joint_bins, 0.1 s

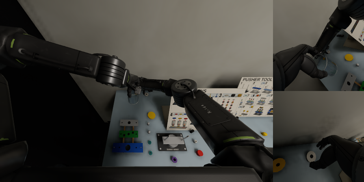R joints 75 3 -114 50 55 -73 114, 631 -90 42, 0 0 -100, 65 -76 0, 52, tips 13 7 105, 20 72 106, 5 71 106, -8 34 55, -18 33 50. L joints 119 32 -108 132 69 -64 83, 411 16 319, 0 0 -100, -90 43 0, 52, tips 13 -6 105, 20 -71 106, 5 -71 105, -9 -36 47, -19 -35 43. Torso joints 837. Base. Head 0 50. Camera 132 1 652, 64 0 -77, 0 -100 0

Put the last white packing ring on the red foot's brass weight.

128 128 128 128 128 128 128 165 128 128 128 128 128 128 128 128 128 128 128 128 128 128 128 128 128 128 128 128 128 128 116 128 128 128 128 128 128 128 128 128 128 128 128 128 128 128 128 128 128 128 128 128
